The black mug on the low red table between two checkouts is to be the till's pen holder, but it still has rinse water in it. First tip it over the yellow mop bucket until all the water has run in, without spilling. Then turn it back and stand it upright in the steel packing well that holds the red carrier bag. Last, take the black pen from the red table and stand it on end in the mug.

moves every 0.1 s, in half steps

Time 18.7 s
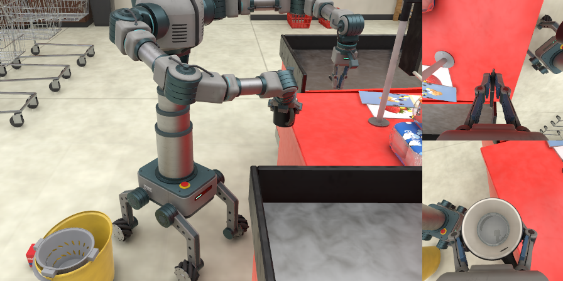C530 R562642554522571567595500469076e479592493 L613627573500599510400499504010e589566646

B459512421
B458512419
L497496503499500499500 B459512421
L499496504 B461512424
B462511427
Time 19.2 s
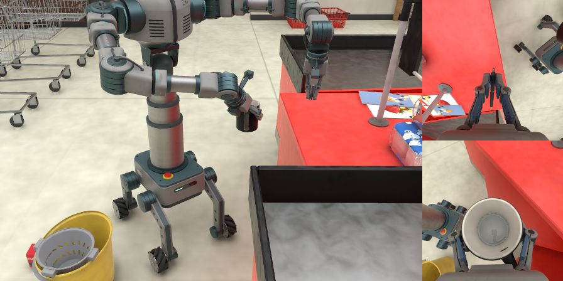C530 R529642546541571558582500443076e432592512 L583627549503599509406500533010e582566627

B465510433
B468509440
B473508448
B477506457
B483505467
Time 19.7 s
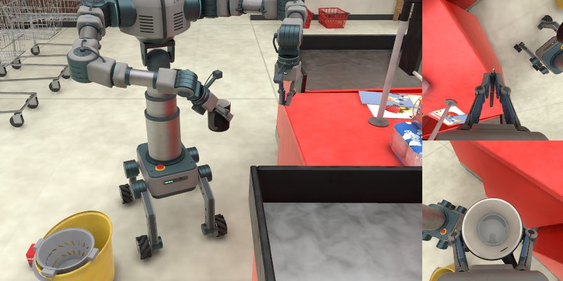C530 R507642547551571549569500427076e402592534 L560627539505600508414500551010e573566614

B488503477
B494501488
hold
hold
hold
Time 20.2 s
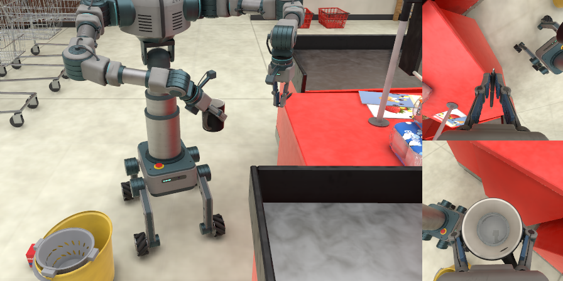C530 R503642547553571547567501425076e397592539 L556627538505600508416500554010e571566612

hold
R493496501
R477502503500496500500
R458510503500490500500
R435520503500486500500
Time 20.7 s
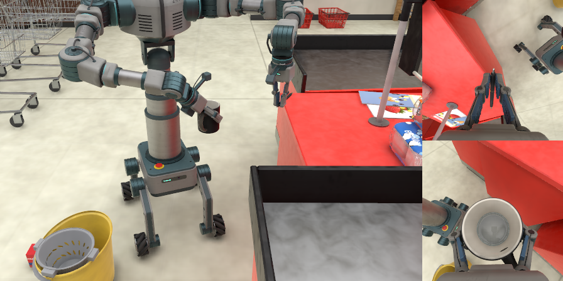C530 R497645548550571550570500429076e394593539 L556627538505600508416500554010e571566612

R419528505500482500500
R407538507500480500500
R398542507500478500500
R393544504500476500500
R394540502500474500500
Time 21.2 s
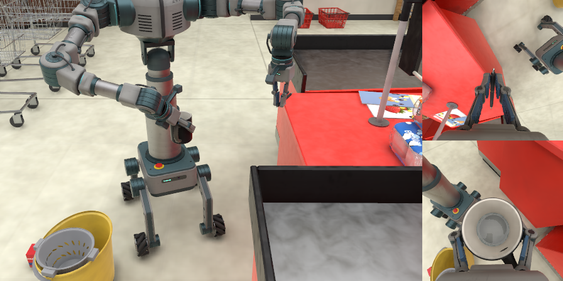C530 R471656549540571558583500444076e377598542 L556627538505600508416500553010e571566612

R394540502501474501500
R394540502501476501500
R394542502500476500500
R395540501499476501500
R397540500499476501500
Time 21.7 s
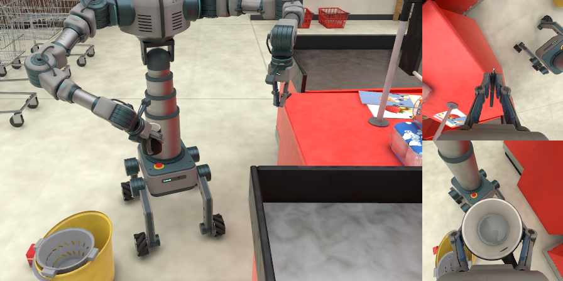C530 R443668549526571566593500464076e363600547 L556627538505600508416500553010e571566612

R398540498500476500500
R397542500500476500500
R398542501499476501500
R397544500499476501500
R398542498500476500500
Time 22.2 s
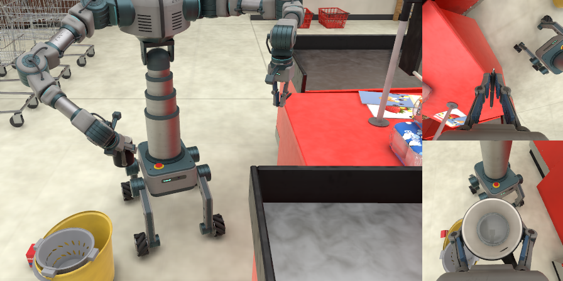C530 R415681549511571570599500485076e354602552 L556627538505600508416500554010e571566612

R397540500500476500500
R401540504499476501500
R401544507499476501500
R401546504499476501500e492506509
R397544502499476501500e492506509
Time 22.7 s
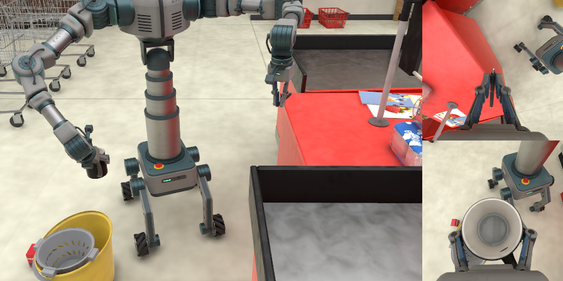C530 R388694550495570571600500507076e348604556 L556627538505600508416500554010e571566612

R398542501499476501500e490508510
R400542500499476501500e494514509
R402544500499476499500e500516508
R405548500499476499500
R410552504499476501500
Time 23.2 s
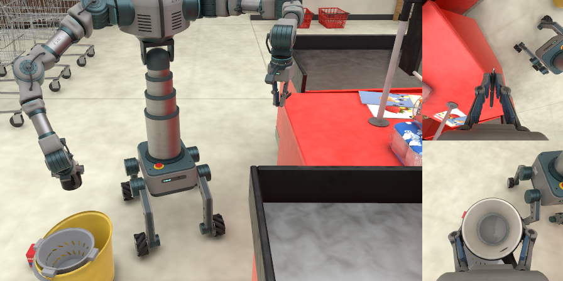C530 R361708550480570568596499529076e346607559 L556627538505600508416500554010e571566612

R417560508497476503500
R429564509494478503500
R453552502485484507500
R477538495475492514500
R494526492468496519500
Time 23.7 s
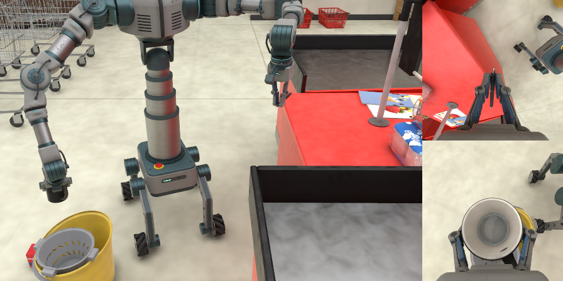C530 R347723551465575556590512542076e349614561 L556627538505600508416500554010e571566612

R499520493466498520500
R500510492466500517500
R499504493466500517500
R500498494468500519500
R501494499468500519500
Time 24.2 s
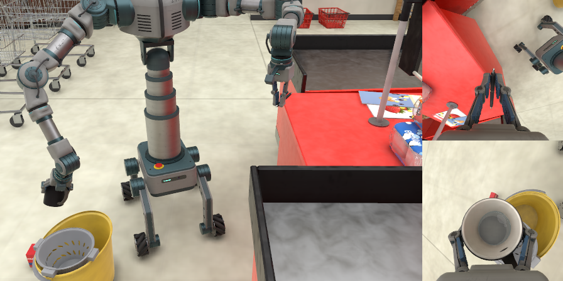C530 R346726549450581531585540534076e346612562 L556627538505600508416500553010e571566612

R500492497468502519500
R500490497468502519500
R500490497469500517500
R500492500473500516500
R500494503478500514500
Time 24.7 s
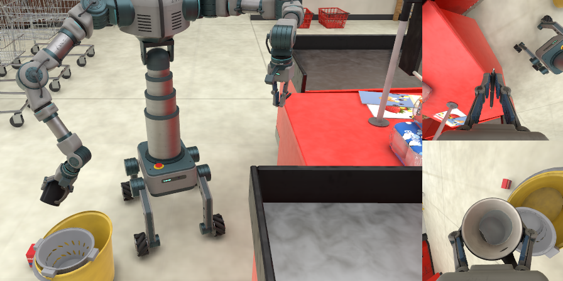C530 R346725548437577509577560520076e346612562 L556627538505600508416500554010e571566612

R501496501478500514500
R503496503477500512500
R501496504479500513500
R500496503478500514500
R501496501478500514500
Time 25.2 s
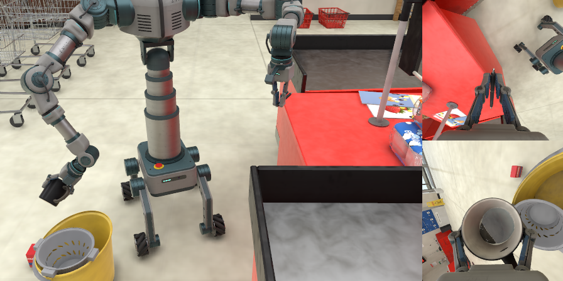C530 R346726548428569494569572506076e349616562 L556627538505600508416500554010e571566612

R503496503479500513500
R503496506479500513500e524520498
R506496506477500512500
R504498504476500513500
R504498507478500514500
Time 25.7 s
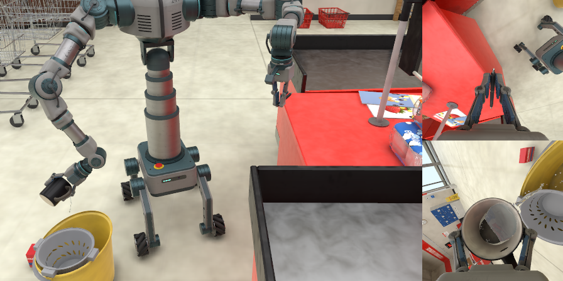C530 R347726549420557481559580490076e355622563 L556627538505600508416500554010e571566612

R503498508479500513500
R504498507479500513500
R504500507478500514500
R506498506476498513500
R504496507477500512500
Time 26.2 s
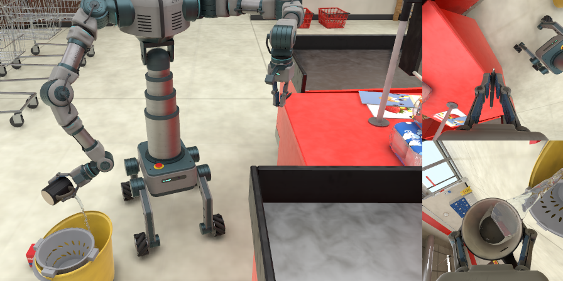C530 R348727550414542471549583473076e362630567 L556627538505600508416500554010e571566612

R506494508478500514500
R507492510476500516500
R507488513472500517500
R507484513468500519500
R507484515466500520500
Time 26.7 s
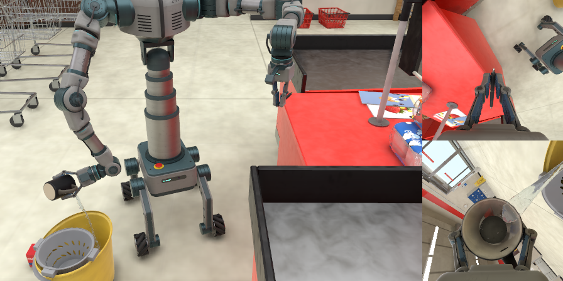C530 R349725553409519463536580452076e370638573 L556627538505600508416500554010e571566612

R507484515468500519500e554534531
R507488513469500517500e558534535
R509488511470500516500e556536546
R509490511475500514500e546534548
R507492507480498512500e539526541
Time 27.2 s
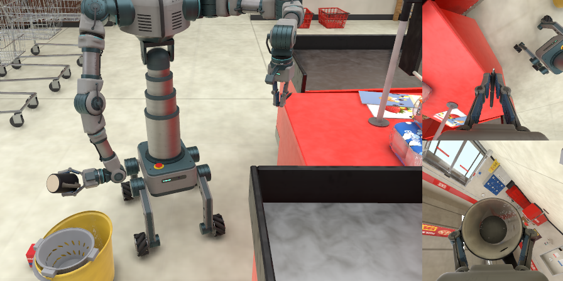C530 R351723556408494462524569432076e384647583 L556627538505600508416500554010e571566612

R503494506e523516525
Re509504508
hold
hold
hold
